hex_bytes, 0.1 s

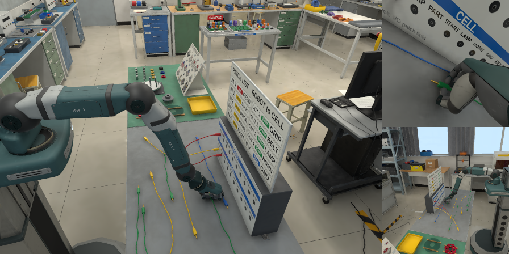R 101 893 697, 0 100 9, 100 0 0, 3, tips 17 33 106, 18 59 107, 7 44 74. Base. Camera 889, 1 58 81, 100 -1 0

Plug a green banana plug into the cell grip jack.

8077F58007E58918C5FFF7FF7F47FB80180F8008008077F3800800800
